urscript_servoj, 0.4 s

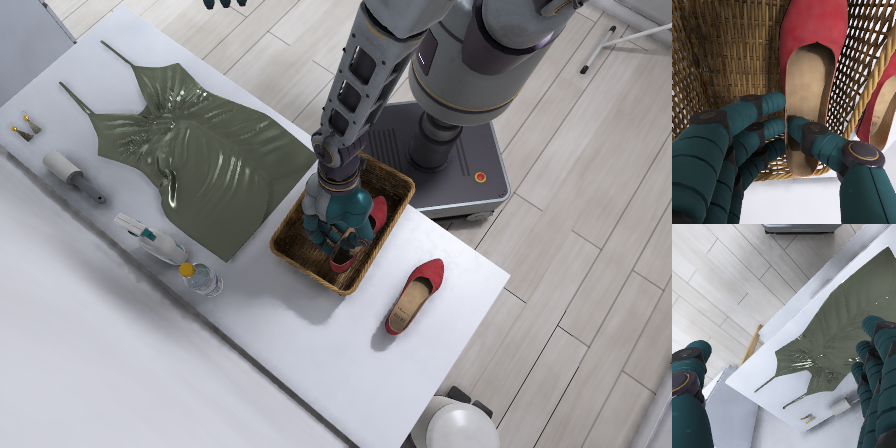R joints -11 31 1 99 -25 56 -63, 672 -116 1192, 0 0 -100, 0 100 0, 202, tips 0 -119 232, 37 116 235, 0 116 235, -37 116 235. L joints 14 36 -20 124 -80 18 13, 475 520 924, 1 25 -97, -81 56 14, 1, tips 0 20 230, 37 -10 234, 0 -10 233, -37 -6 233. Torso joints 230. Camera 531 804 1940, -5 -30 -95, -99 13 1
servoj([-0.1945, 0.5453, 0.0163, 1.7323, -0.4291, 0.9798, -1.1010]) # right
rq_move(0) # right
set_thumb([0.000, -0.119, 0.232]) # right
set_index([0.037, 0.116, 0.235]) # right
set_middle([0.000, 0.116, 0.235]) # right
set_ring([-0.037, 0.116, 0.235]) # right
servoj([0.2414, 0.6221, -0.3448, 2.1708, -1.4001, 0.3226, 0.2216]) # left
rq_move(254) # left
set_thumb([0.000, 0.020, 0.230]) # left
set_index([0.037, -0.010, 0.234]) # left
set_middle([0.000, -0.010, 0.233]) # left
set_ring([-0.037, -0.006, 0.233]) # left
set_torso([0.230])

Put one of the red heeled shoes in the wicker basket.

servoj([-0.1934, 0.5443, 0.0165, 1.7325, -0.4276, 0.9821, -1.1023]) # right
servoj([0.2292, 0.7252, -0.3885, 2.1403, -1.5676, 0.2644, 0.4155]) # left
rq_move(255) # left
set_thumb([0.000, 0.000, 0.221]) # left
set_index([0.037, 0.001, 0.229]) # left
set_middle([0.000, 0.002, 0.228]) # left
set_ring([-0.037, 0.004, 0.228]) # left
